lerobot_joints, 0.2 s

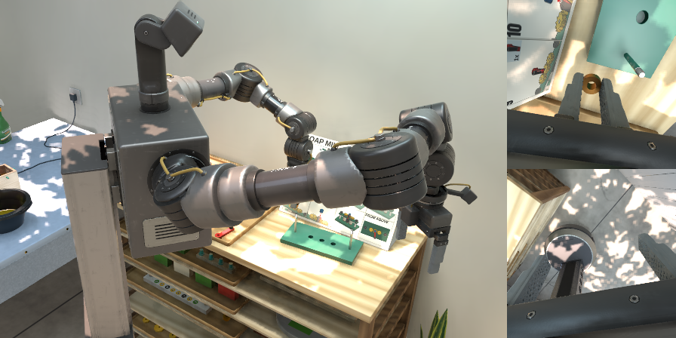R joints 121 42 -115 97 -84 22 141, 533 -353 373, 0 0 -100, 0 -100 0, 110. L joints 86 35 -114 90 -64 -3 102, 532 298 99, 0 0 -100, -68 -73 0, 22. Torso joints 898. Base. Camera -66 -1075 1029, 27 84 -47, 95 -30 2
{"right_j1.pos": 120.7, "right_j2.pos": 41.7, "right_j3.pos": -115.1, "right_j4.pos": 96.7, "right_j5.pos": -83.8, "right_j6.pos": 21.9, "right_j7.pos": 141.2, "right_grip.pos": 100, "left_j1.pos": 86.2, "left_j2.pos": 35.4, "left_j3.pos": -113.9, "left_j4.pos": 90.2, "left_j5.pos": -63.8, "left_j6.pos": -3.2, "left_j7.pos": 101.6, "left_grip.pos": 20, "t1.pos": 897.6, "forward.pos": 0.0, "left.pos": 0.0, "turn_left.pos": 0.0}

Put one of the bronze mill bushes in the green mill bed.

{"right_j1.pos": 120.6, "right_j2.pos": 41.7, "right_j3.pos": -115.1, "right_j4.pos": 96.6, "right_j5.pos": -83.7, "right_j6.pos": 21.9, "right_j7.pos": 141.1, "right_grip.pos": 100, "left_j1.pos": 85.8, "left_j2.pos": 26.9, "left_j3.pos": -113.1, "left_j4.pos": 82.6, "left_j5.pos": -64.7, "left_j6.pos": -0.6, "left_j7.pos": 102.7, "left_grip.pos": 12, "t1.pos": 897.9, "forward.pos": 0.3, "left.pos": 0.0, "turn_left.pos": 0.0}
